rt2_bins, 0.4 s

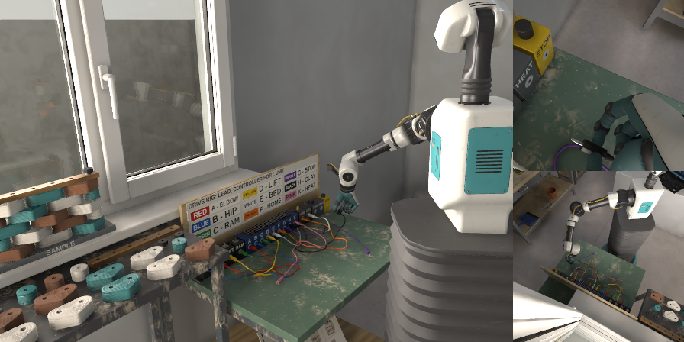R 285 -615 57, 44 13 -89, -57 -73 -39, 1, tips 20 34 106, 22 55 109, 7 45 62, -10 43 56, -22 42 51. Base. Camera 362 1042 783, 15 -94 -30, -99 -14 -4

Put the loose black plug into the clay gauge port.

0 134 124 126 126 128 134 255 127 128 129 129 127 127 128 128 128 128 128 128 128 128 128 128 128 128
